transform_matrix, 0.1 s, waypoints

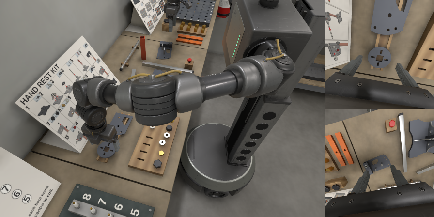R 389 -301 189, 0 0 -100, 19 98 1, 60. L 607 377 54, 0 0 -100, -98 19 0, 95. Base. Camera 351 769 771, 5 -64 -77, -100 -9 1
right matrix: -0.981 0.192 0.004 0.389 0.192 0.981 0.005 -0.301 -0.003 0.005 -1.000 0.189; gripper: 0.060
left matrix: -0.190 -0.982 0.000 0.607 -0.982 0.190 0.002 0.377 -0.002 0.000 -1.000 0.054; gripper: 0.095
base: 0.000 0.000 0.000

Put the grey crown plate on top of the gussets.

right matrix: -0.983 0.182 -0.004 0.388 0.182 0.983 -0.001 -0.300 0.004 -0.002 -1.000 0.190
left matrix: -0.190 -0.982 0.001 0.608 -0.982 0.190 0.002 0.377 -0.002 0.000 -1.000 0.039
